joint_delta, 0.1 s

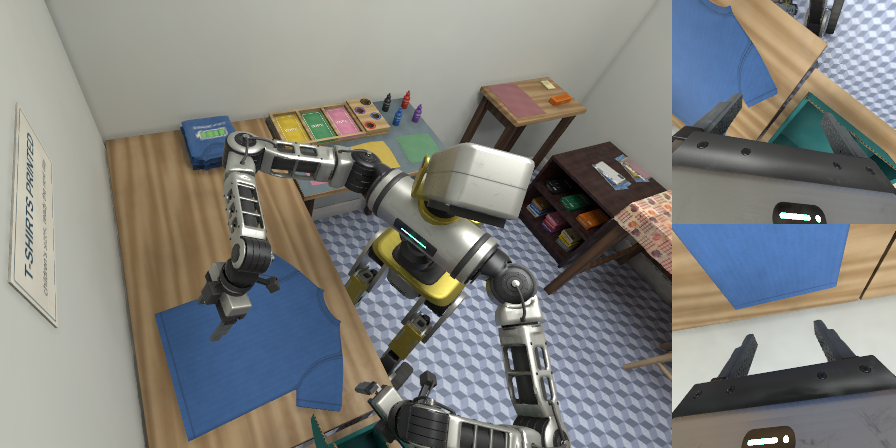R joints 104 40 -95 100 -106 87 -102, 539 -192 223, 44 -15 -88, 31 95 0, 80. L joints 59 50 -46 109 -85 103 -127, 395 183 158, -12 -33 -94, 1 94 -33, 110. Torso joints 382. Base. Camera 686 162 1028, -52 -34 -78, -69 71 15

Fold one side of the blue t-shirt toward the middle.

R500500501500500500500500 L565416409480454503515500
